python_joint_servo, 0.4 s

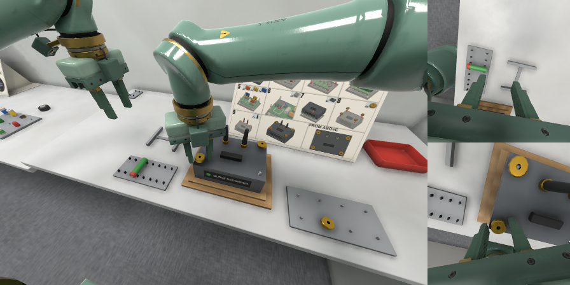R joints 135 -9 -100 84 -92 97 29, 444 116 916, 1 -1 -100, 49 -87 1, 35. L joints 136 66 -92 108 162 -139 8, 479 342 992, 0 0 -100, 100 0 0, 45. Torso joints 154. Base. Camera 235 22 1187, 68 19 -70, 27 -96 0
right.servo_j([2.351, -0.149, -1.741, 1.470, -1.605, 1.688, 0.512])
right.gripper.move(0.035)
left.servo_j([2.379, 1.149, -1.611, 1.890, 2.828, -2.424, 0.146])
left.gripper.move(0.045)
torso.move(0.154)
base.move(0.000, 0.000, 0.000)

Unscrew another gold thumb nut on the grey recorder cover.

right.servo_j([2.350, -0.150, -1.742, 1.467, -1.604, 1.689, 0.509])
right.gripper.move(0.027)
